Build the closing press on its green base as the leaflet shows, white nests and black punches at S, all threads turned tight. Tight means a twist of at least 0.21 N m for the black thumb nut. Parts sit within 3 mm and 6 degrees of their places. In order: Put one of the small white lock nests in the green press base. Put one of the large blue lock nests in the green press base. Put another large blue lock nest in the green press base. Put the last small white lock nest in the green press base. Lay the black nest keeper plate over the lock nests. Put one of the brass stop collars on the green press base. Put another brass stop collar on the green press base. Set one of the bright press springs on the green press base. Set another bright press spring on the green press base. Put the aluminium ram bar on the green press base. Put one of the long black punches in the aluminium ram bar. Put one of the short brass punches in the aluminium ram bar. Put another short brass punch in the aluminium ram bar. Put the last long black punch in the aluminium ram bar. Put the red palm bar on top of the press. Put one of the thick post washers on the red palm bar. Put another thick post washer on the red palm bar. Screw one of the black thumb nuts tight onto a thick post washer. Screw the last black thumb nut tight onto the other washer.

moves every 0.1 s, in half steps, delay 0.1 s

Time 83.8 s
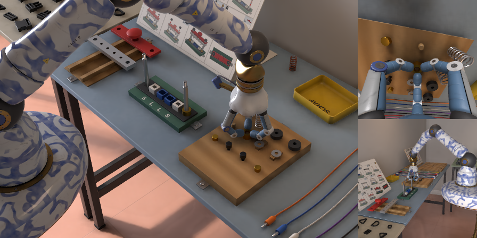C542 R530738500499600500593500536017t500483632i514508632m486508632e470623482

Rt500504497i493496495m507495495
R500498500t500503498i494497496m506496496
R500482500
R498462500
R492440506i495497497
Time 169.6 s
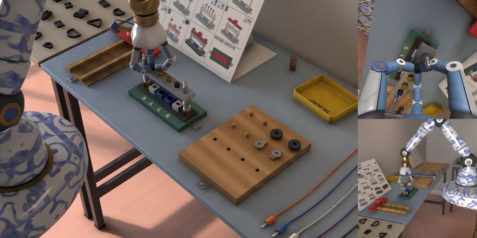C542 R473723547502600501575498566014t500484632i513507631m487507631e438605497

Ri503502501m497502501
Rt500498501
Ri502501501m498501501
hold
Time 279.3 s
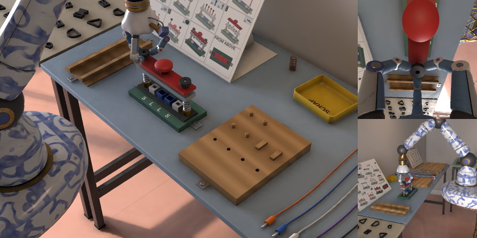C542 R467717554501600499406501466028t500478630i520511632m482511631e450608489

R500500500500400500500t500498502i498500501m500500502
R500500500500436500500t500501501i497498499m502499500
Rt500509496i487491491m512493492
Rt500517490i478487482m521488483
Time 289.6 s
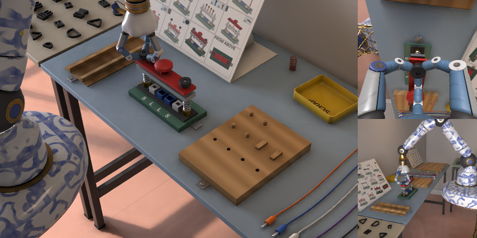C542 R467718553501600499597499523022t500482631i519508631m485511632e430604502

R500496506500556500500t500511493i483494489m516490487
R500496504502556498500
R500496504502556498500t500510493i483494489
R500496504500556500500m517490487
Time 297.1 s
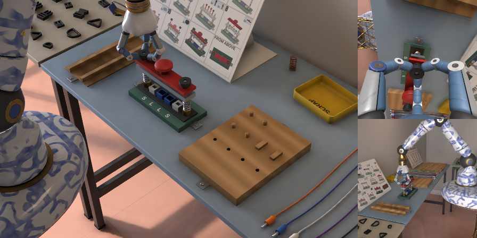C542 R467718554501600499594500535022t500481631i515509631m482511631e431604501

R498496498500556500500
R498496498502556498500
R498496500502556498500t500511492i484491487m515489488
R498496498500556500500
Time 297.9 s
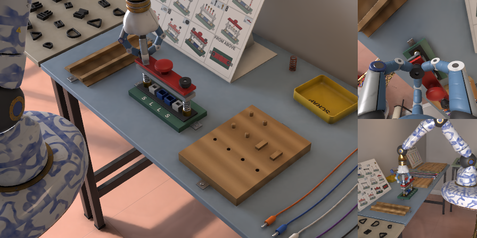C542 R468718553500600499588499453022t500482631i516509631m482511631e426605505

R496496500500556498500
R496496500500554500500
R494496500500554500500
R494496500500556500500
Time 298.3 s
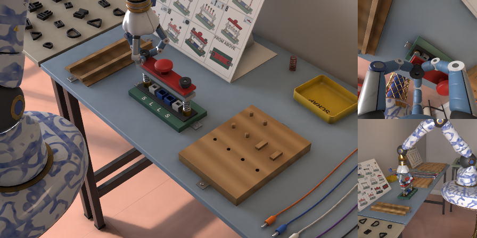C542 R468718553500600499563499422022t500482631i516509631m483511631e423605507

R494496500500556498500
R494496502502556498500i482491487m514487489
R494496502502556500500
R494496502500556500500
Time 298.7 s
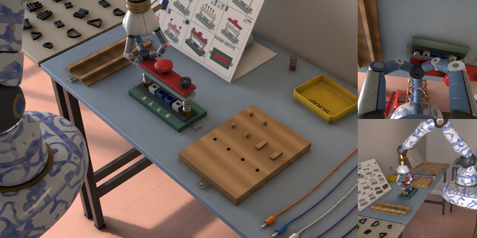C542 R468718553501600499527499404022t500482631i516509631m483511631e421606509

R494496502500554500500
R494496502500554500500
R494496504500556498500
R494496504500556498500
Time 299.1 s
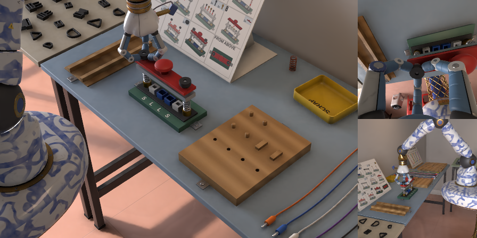C542 R468718553500600499493499400022t500481631i516509631m483511631e419607510

R494496504502556500500
R494496504502556500500
R494496504500550500500
R494496506500530500500
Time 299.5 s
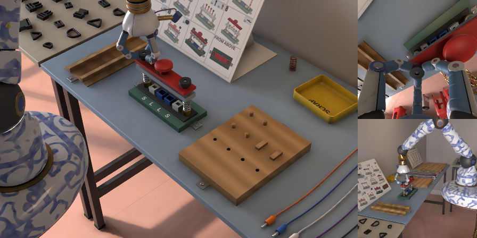C542 R468718553500600500450500414022t500481631i516509631m483511631e415608512

R496496506500512498500
Ri483490487m512488490
hold
R498500500
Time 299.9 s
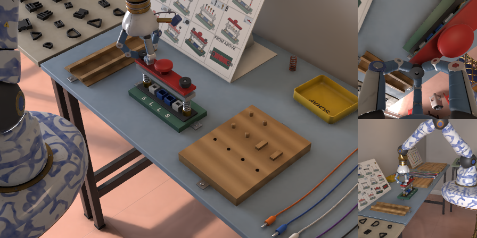C542 R468718553501600499442500419022t500481631i516509631m484510631e415608513

hold
R498498502
hold
R500500500
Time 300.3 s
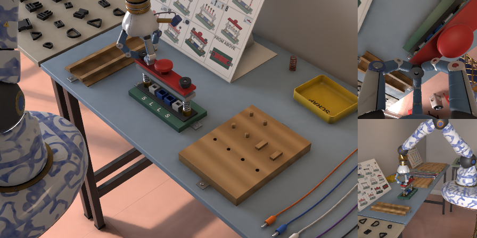C542 R468718552501600499442500419022t500480631i516508631m483510631e415608513

hold
hold
hold
R496496504t500512493i486492489m512490491
R496494508500498500500t500505497i493496496m506495497
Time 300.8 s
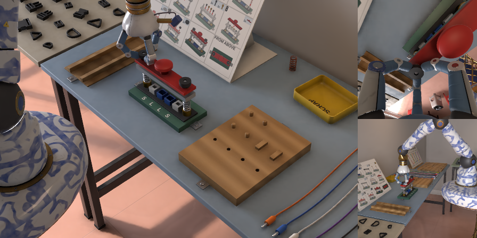C542 R468718552501600499442500419022t500480631i516508631m482509631e415608513

R496494508500496500500t500499500i499500500m501500500
R496496506500490500500i500500499m499500500
R496498504500458500500t500498500i500500499m498500500
R498498502498422500500t500498499i499500498m497500499
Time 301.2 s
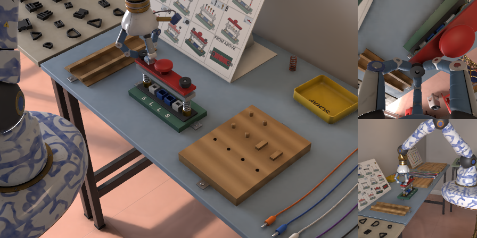C542 R467718553501600499453500411027t500478632i519511633m482510632e415608512

R500498502498402500500m499501499
R500500502500398500500i498498498
R500500500500400500500
R500500500498400500500i498496498
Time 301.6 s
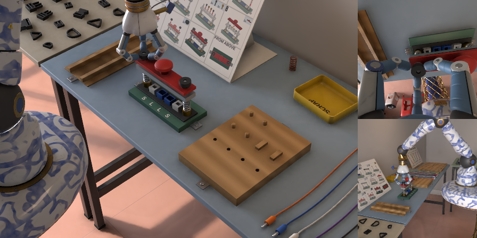C542 R467718553501600499515499401029t500477631i519512632m481511631e419606509

R500498502498398500500
R500498502500400500500
R500500500500400502500i498495498m500499500
R500500500498400502500
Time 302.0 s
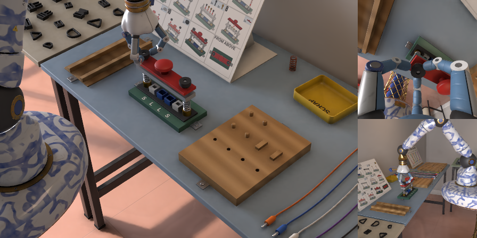C542 R467718553501600499583499444028t500477631i519510631m480511631e425605505

R500500500498398500500m500499501
R498498500500400500500
R500498500500400500500m502500500
R500500500498400500500
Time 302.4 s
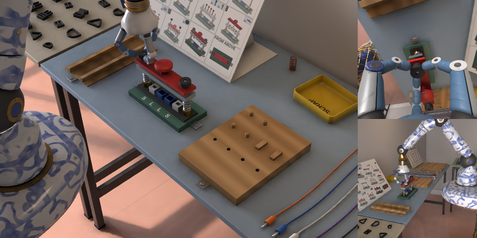C542 R467718553501600499600499505028t500477631i518509631m479510632e428604503

R500500500498400500500i498499499
R500500500498406502500t500502502i500502502m501502501
R500500500500442502500t500504502i501503502
R498500500500480500500
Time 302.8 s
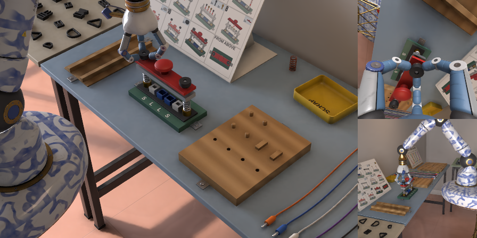C542 R467718553500600499572500569028t500478632i518510632m480512633e433604500

Rt500499500
R500500500500508500500t500506496i490494494m511494493
R502500500500540500500t500512492i482490488m518489487
R500500500500566500500t500509495i488493492m513492491
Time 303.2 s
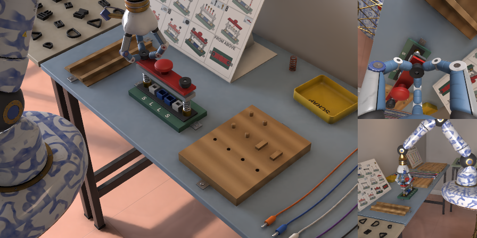C542 R467718553501600499575500566024t500480632i516509631m482511632e433604500

R500498500500550500500t500509495i488493492m512491492
R498498498500520500500t500511494i486492491m514490490
Rt500512492i484491488m516489488
Rt500513492m517488487
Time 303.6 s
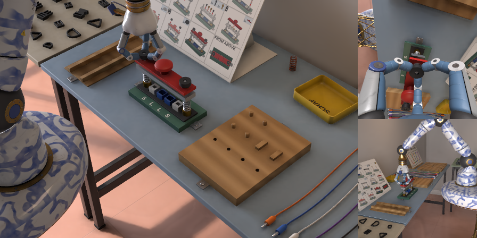C542 R467718553501600499591500542022t500481631i515509631m483512631e431604501

R498498500500504500500t500514491i482489485m519487485
R498498500502522500500
R498498500502542500500m518487486
R498498500500552498500i483489486m517487486
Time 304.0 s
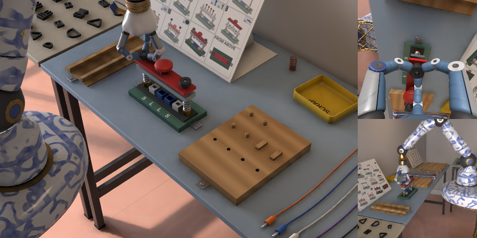C542 R467718553500600500596500527022t500481631i515509630m483512631e430604502

R498498500500554498500
R498498500500556500500
R498498500500556500500t500513492i483489487m516487487
R498498500500554500500
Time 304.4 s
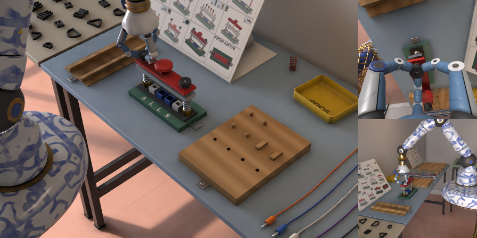C542 R468718553500600499600500492022t500481631i515509630m483512631e428604503

R496498500502554498500
R496498500502556498500
R496498500500556500500
R496498500500556500500t500512492i484489487m515486487
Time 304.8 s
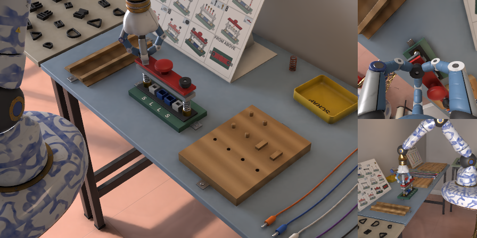C542 R468718553500600499586499450022t500482631i515509631m483512631e426605505

R496498500500556500500
R496498500500554498500
R496498500500554498500
R494498502500556500500m514486488
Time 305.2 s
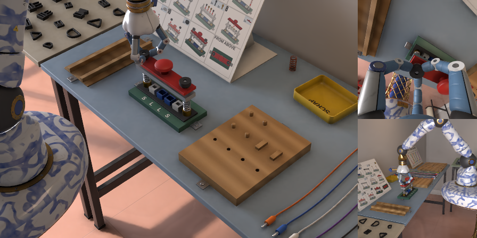C542 R468718553501600499560499420022t500481631i516509631m483511631e423605507

R494498502502556500500
R494498502502556500500
R494498502500554498500
R494498502500554500500
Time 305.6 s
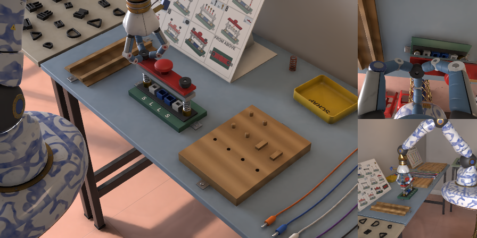C542 R468718553501600499523499403022t500481631i516509631m483511631e421606508

R494498502500556500500
R494498502500556500500
R494498504500556498500
R496498504500554498500
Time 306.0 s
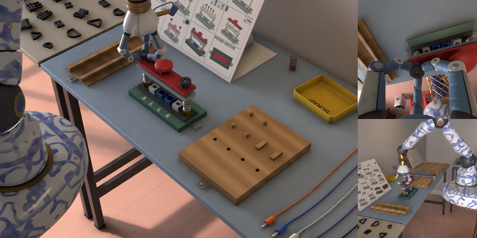C542 R468718553500600499488499401022t500481631i516509631m484511631e419607510

R494496504500554500500
R496496504500554500500
R496498504500552500500
R496498506500534500500i483491487m512486489
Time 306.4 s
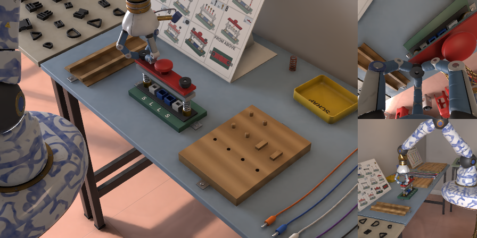C542 R468718553500600499447500415022t500481631i516508631m484511631e415608512

hold
hold
R500500500
Rm511485490
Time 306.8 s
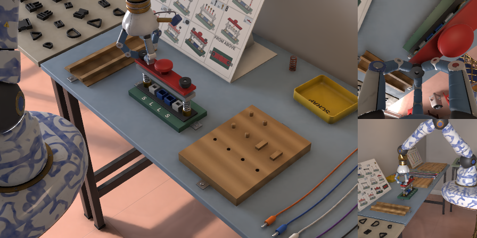C542 R468718553500600499442500418022t500481631i516508631m484511631e415608513

hold
hold
R500500500
hold
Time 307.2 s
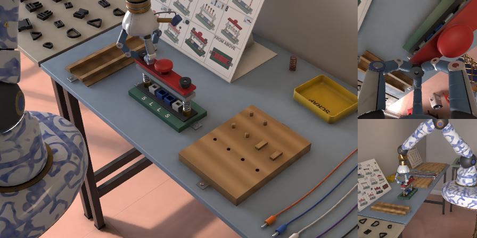C542 R468718553500600499442500418022t500480631i516508631m483510631e415608513

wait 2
Rt500513492i484492489m513487490
R498498504t500506496i492496495m506493496
R496496506t500499500i499500500m501500500
R496498506500498498500i501500500m499500500
R498498506500490498500t500499500m498500500
